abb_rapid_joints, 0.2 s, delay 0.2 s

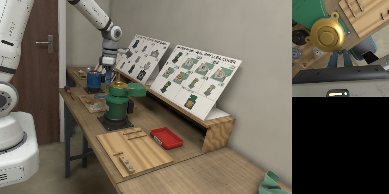R joints -19 13 111 -1 56 -130, 487 147 1006, 0 -1 -100, -51 -86 1, 16. Torso joints 455. Camera 137 -709 1292, 52 78 -35, 85 -51 14
MoveAbsJ [-19.2,12.9,111.4,-0.6,56.1,-129.9], vmax, fine, tool0;
g_MoveTo 15.9;
Set_torso [455.0];

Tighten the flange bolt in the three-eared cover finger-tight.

MoveAbsJ [-19.2,12.8,111.4,-0.6,56.2,-135.2], vmax, fine, tool0;
g_MoveTo 0.0;
